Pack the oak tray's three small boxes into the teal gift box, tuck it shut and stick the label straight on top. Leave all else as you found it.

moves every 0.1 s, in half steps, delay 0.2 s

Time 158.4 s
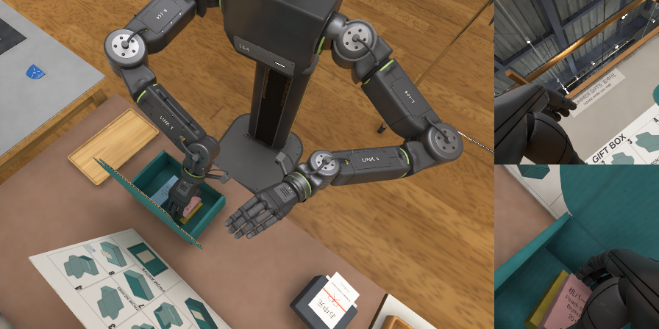C565 R469705311500600500438500422065t513501605i518578605m503578605r489578602l477574592e437634384 L504638283430550448540587530081t513510603i518411604m503410605r490410602l476412586e617642329

hold
hold
hold
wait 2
R498500504
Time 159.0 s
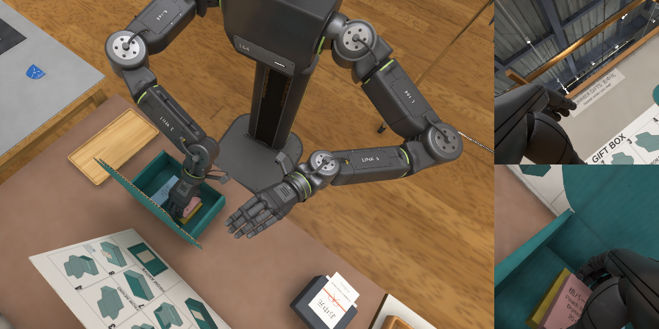C565 R469705312500600500438500422065t513500605i518578605m503579605r489578602l477574592e436635384 L504638283430550448540587530081t513510603i518411604m503410605r490410602l476412586e617642329

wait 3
Rt500510501i500495501m500498500r500498500l500501500 Lt500495501i500505501m500506500r500506500l500504502
Rt499500500i500499500m500499500r500500501l500501500 Lt500489501i500511501m500511500r500511500l500508504
Rt500499500i500501500m500501500r500501500 Lt500492501i500512501m500512500r500512500l500508504
Rt500499500i500502500m500502500r500502500l500501500 Lt500495500i500504500m500505500r500505500l500506503
Rt500499500i500502500m500503500r500503500l500502499 Lt500495500i500503500m500504500r500504500
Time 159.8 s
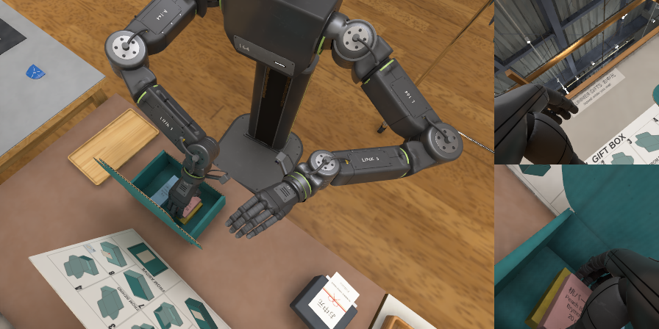C565 R469705312500600500438500422068t513499605i518579605m503579605r489579603l477575592e436635384 L504638283430550448540587530068t513502605i518421606m503420605r490420602l476419589e617642329

Rt500498500i500503500m500503500r500503500l500503499 Lt500488501i500505500
Rt500496500i500504500m500504500r500505500l500508497 Lt500498500i500501500
Rl499508497 Lt500491500i500504500m500503500
Lt500503499i500499500m500501500
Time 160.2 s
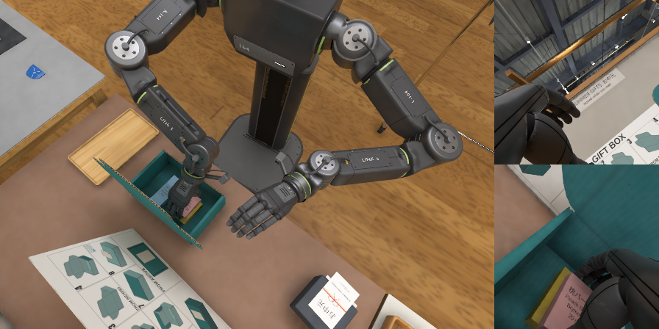C565 R469705312499600500438500422074t513496605i518583605m503583605r489583602l477579590e436635384 L504638283430550448540587530056t513494605i518426606m503424605r490424602l476422591e617642329

hold
R500484503l500501499 Lm500499500
R500460503
R500428503e493444498
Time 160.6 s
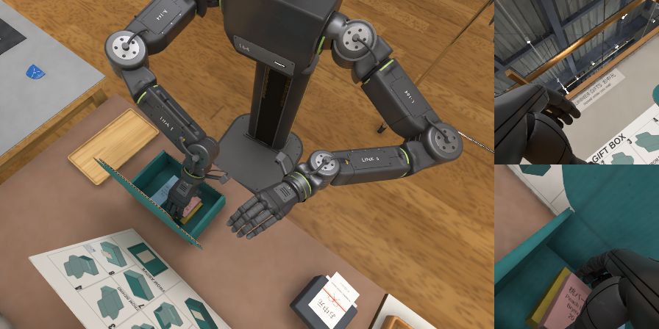C565 R469705312499600500438500422078t513494605i518585605m503584605r489585602l477584588e436635384 L504638283430550448540587530058t513496604i518425606m503425605r490424602l476422591e617642329

R498398507e493404504
R486384521494496503500e481396518
R470384544488492505500e454406548
R449392566478486509500e433420578
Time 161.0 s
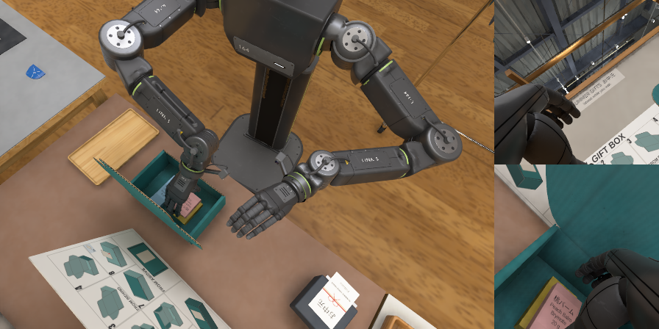C565 R468692312499600499438499422078t513494605i518585605m503585605r489585602l477582589e435623385 L504638283430550448540587530059t513496604i518425606m503424605r490424602l476422591e617643329

R434398575471482513500
R426404577465478516500 L481498518
R424406571464476517500 L452498542
R424410568461474517500 L424500565
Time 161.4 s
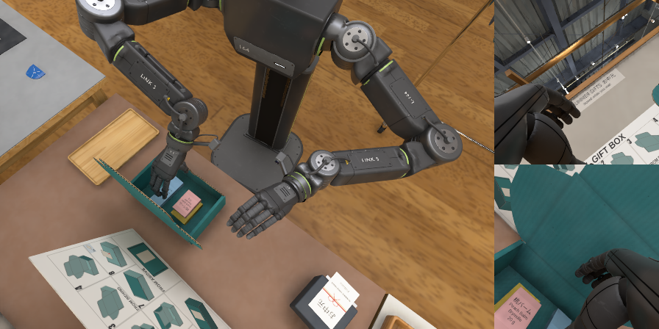C565 R459675322494599485446484418078t513494605i518585605m503585605r489585602l477582589e423612399 L503638283430550448540587530059t513496604i518425606m503424605r490424602l476422591e617643329

R420412566460474518500e432490650 L405502577
R414424566460474518500e440506659 L399502583
R409438563460476518500e452524662 L396500585e391530465
R402460556460476518500e463546660 L398500587e384528469
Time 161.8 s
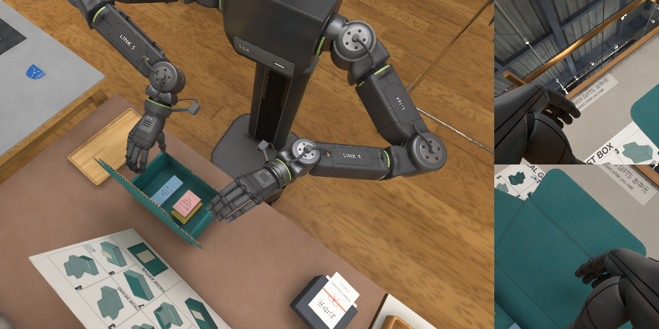C565 R446661331488592463460461417078t513494605i518585605m503585605r489585602l477582589e412610422 L490639293430550448540587530059t513496604i518425606m503424605r490424602l476422591e605648324

R393486550460476518500e474566655 L398500587e376528476
R384514542460474518500e488578642 L396500585e370528484
R377540538458474520500e498586624 L398500581e370526492
R393550534467478517500 L415500568
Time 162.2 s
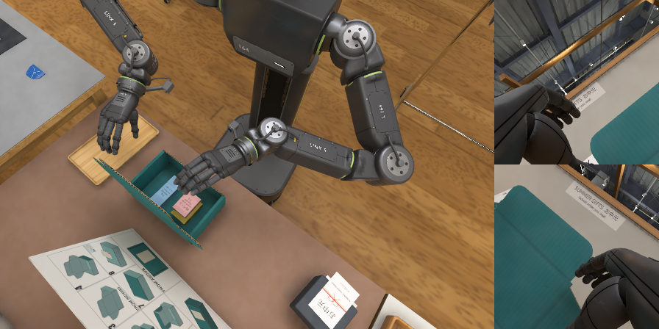C565 R430656337486580441475440424078t513494605i518585605m503585605r489586602l477582589e407618446 L474639307430550448540587530059t513496604i518425606m503424605r490424602l476422591e586652319

R430542527 L447500543
R467526517 L477500522
hold
hold
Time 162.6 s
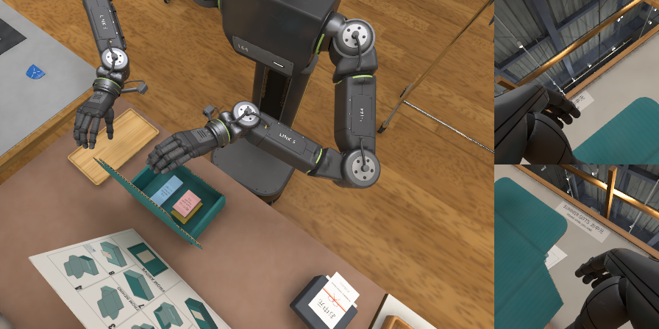C565 R416662341487570429487428432078t513494605i518585605m503585605r489586602l477582589e407627458 L462639315431550448540587530059t513496604i518425606m503424605r490424602l476422591e573655319

hold
hold
R491500481t500496499i500505499m500505500r501505500l499506497 L476506465
R482500463 L452514430
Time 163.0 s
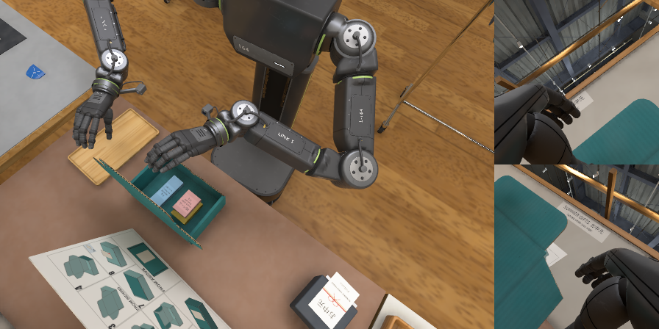C565 R416663341487570429487428432078t513494605i518585605m503585605r489586602l477582589e407627458 L462639315430550448540587530059t513496604i518425606m503424605r490424602l476422591e572655319

R472500447t500496499 L441526410501500499500e463498501
R465500442 L445536414e465502503
R465500442l500501499 L468540448e480510505
R467498444 L494540484e497520508
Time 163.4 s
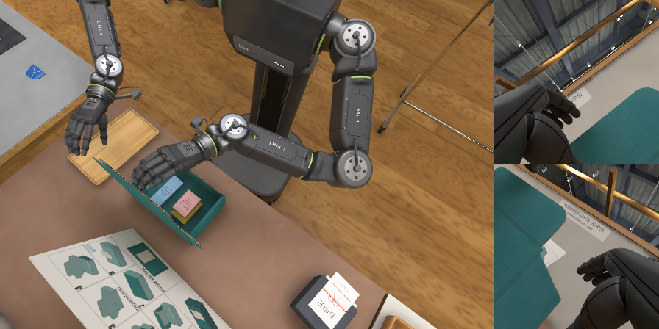C565 R411663333487570429487428431081t513490603i518589604m503589605r490591602l476587586e407627452 L453644302431551449541586530059t513496604i518425606m503424605r490424602l476422591e568655319

R468498442499500501500 L515532513e511522509
R470498444 L524526529e517522509
R477500458 L530520535e521518508
L531520537
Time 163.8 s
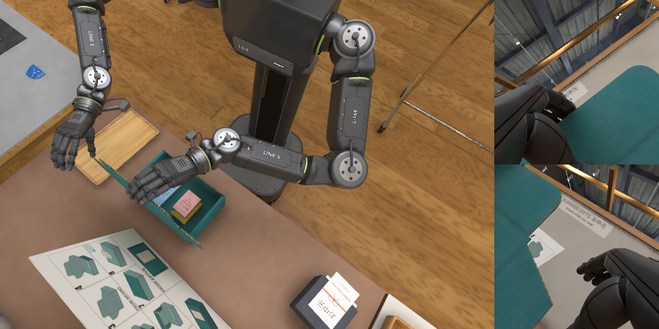C565 R406663325487569429488428432081t513489603i518589604m503589605r490591602l477585587e406628443 L454648303431550449541586530060t513496604i518424605m503424605r490424602l476422591e568658321

L527526532i500503500
L522536526i500505500l501502501
L519542523i500507501
L518548522i500509501l500505502
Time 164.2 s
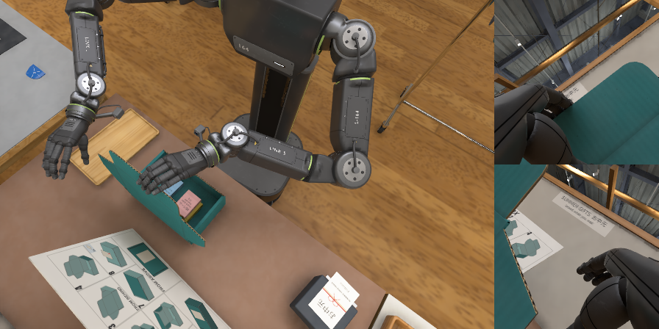C565 R405663322487569429488428432081t513489603i518589604m503589605r490591602l477585587e406629440 L458651308430550448540587529063t513497604i518418604m503424605r490424602l477419589e572661322

L520552525i500512502l499506503
R499502496 L523556528i500515502l499510504e522528515
L523554528i500515502e522526515
L524552529i500510501l499506502e521526516
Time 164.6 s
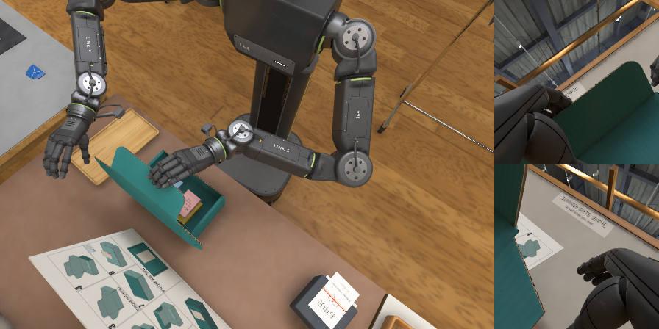C565 R404664322487569429488428432081t513489603i518589604m503589605r490591602l477585587e407629440 L462658313431550448540587529060t513497604i518425605m503424605r490424602l477423591e575665324

L518556522e516528520
L508564509l499501500e511528520
L495570494l500495499e501526518
L493566487m500501500l500494498
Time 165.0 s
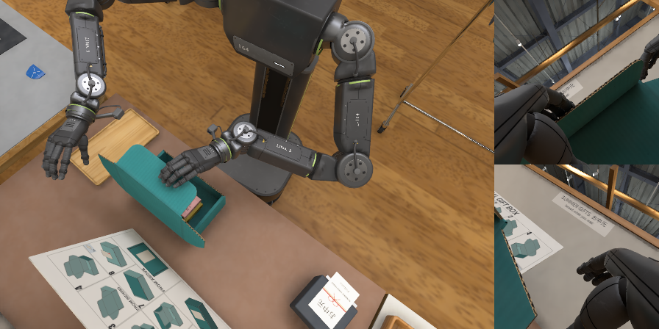C565 R405663322487569429488428432081t513489603i518589604m503589605r490591602l477585587e406629440 L465665316430550448540587530060t513497604i518425606m503423605r490424602l477429593e578670327

L523546498i500507500m500502500
L559524514i500504500l499496499
L587502517501502499500i500502500m500504500l499496499
R504496502 L597490508502504496500i499500500m500503500
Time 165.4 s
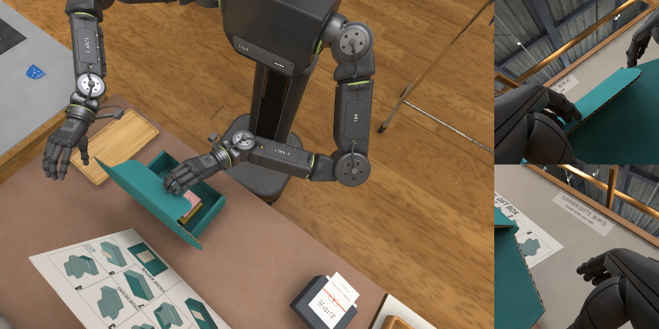C565 R404664322487569429487428432081t513489603i518589604m503589605r490591602l477585587e406629440 L467673316431550448540587530057t513497604i518430606m503423605r490424602l478426592e581673329

L594480475505510490500i500495499e601438488
L584474441508514485500i500494499m500499500e601412480
L577466409511518482500i500495500m500499500e596392477
L573462391514522479500
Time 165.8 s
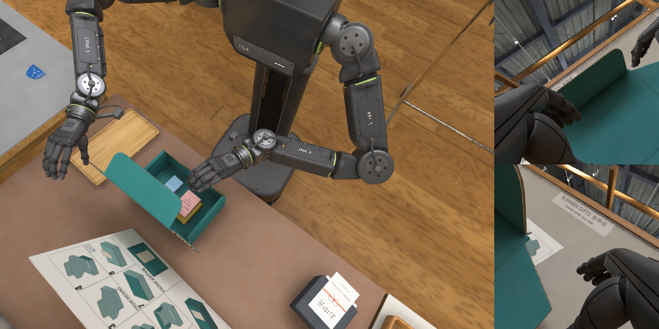C565 R405663322487569429488428432081t513489603i518589604m503589605r490591602l477585587e406629440 L481671314431554452545584530058t513497604i518427605m503425605r490424602l477423591e597665328

L569458384514522479500
L561458383514522479500
L535464385510518485500
L506470386509514489500
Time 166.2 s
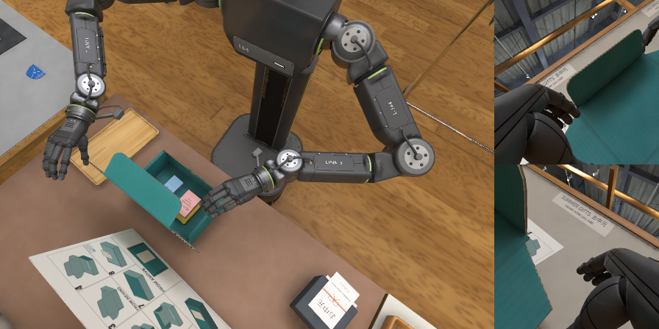C565 R405663322487569429488428432081t513489603i518589604m503589605r490591602l477585587e406629440 L492666294433566466560575529059t513497604i517425606m503425605r490424602l477423591e609648326

L469478387
L439486387
L421492391
L416496401
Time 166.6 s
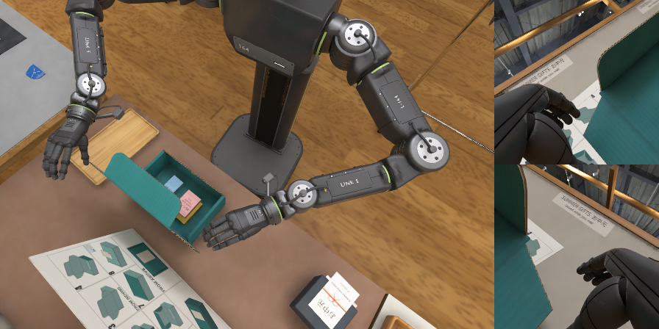C565 R405663322487569429488428432081t513489603i518589604m503589605r490591602l477585587e406629440 L489663278434570472564572528059t513497604i517425606m503425605r490424602l477423591e603640321

L438498430
hold
hold
hold
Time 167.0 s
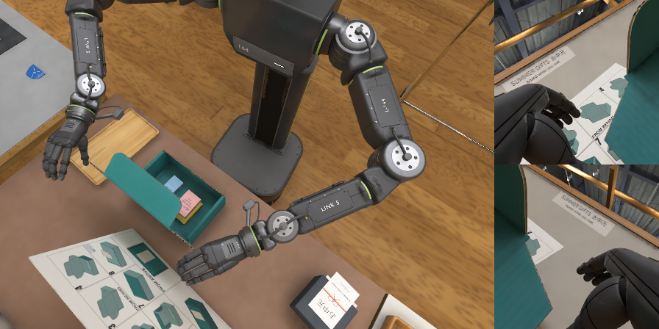C565 R404664322487569429488428432081t513489603i518589604m503589605r490591602l477585587e406629440 L478663265434570472564572528059t513497604i517425606m503425605r490424602l477423591e589639316

L499500501
hold
hold
hold
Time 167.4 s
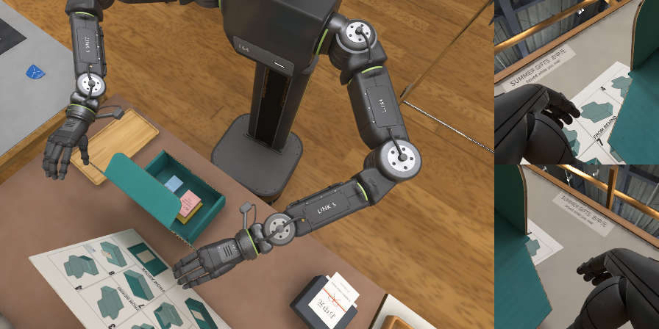C565 R405663322487569429488428432081t513489603i518589604m503589605r490591602l477585587e406629440 L478663265434570472564572528059t513497604i517425606m503425605r490424602l477423591e588639316

hold
R504498502
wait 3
R509496486 L483500502t500502500i500498500m500498500r500498500l500498499
R517496474 L467500506499500499500t500508500i500492500m500492500r500492500l500494497
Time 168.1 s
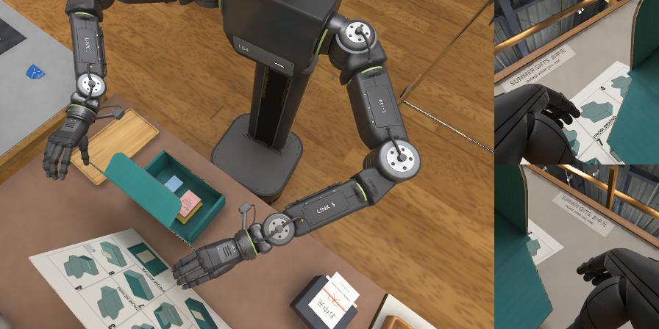C565 R405663322487569429488428432081t513489603i518589604m503589605r490591602l477585587e406629440 L478663265434570472564572528059t513497604i517425606m503425605r490424602l477423591e588639316

R525496474 L460500513t500513499i500488499m500487500r500487500l500493497
R532496484e502486473 L465500521t500511499i500489498m500488500l500493497
R537496501e499486487 L483498532r500494500l500494497
R539494516501500501500 L500496541l499495497
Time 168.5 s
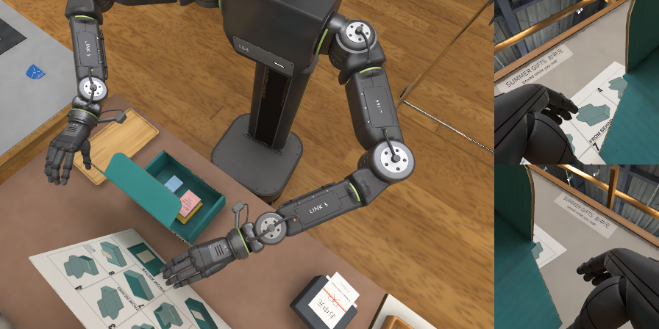C565 R408663318487569429487428432081t512489603i518589604m503589605r490591602l477585587e407628436 L472663266435570471564571528081t513508604i517413605m503413605r489412602l477417588e583639316

R542496521 L508496544r500499500
R543494520t505502501 L508494547t504499501
R546496514500498500500t508503502 L505494547501502501500t507498501
R548496510499494499500t511505503 L502496550501504501500t509497502
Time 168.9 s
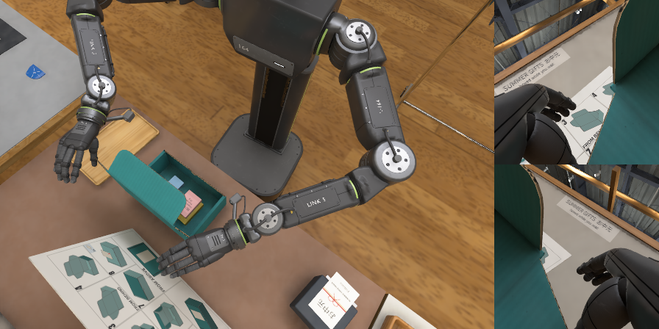C565 R413663321487570429488428431081t505486601i518589604m503589605r490591602l477585587e407626438 L473663271435570471564571527081t506513602i517411604m503410605r489410602l477415587e586640316

R549496509496490498500t511505503 L499498552500508503500t510496502
R549498509494484500500t510505502 L498498554498514504500t508496502
R552498506492478500500 L495500554497520508500t506497501
R552498503490472498500t505503501 L492498553498528510500
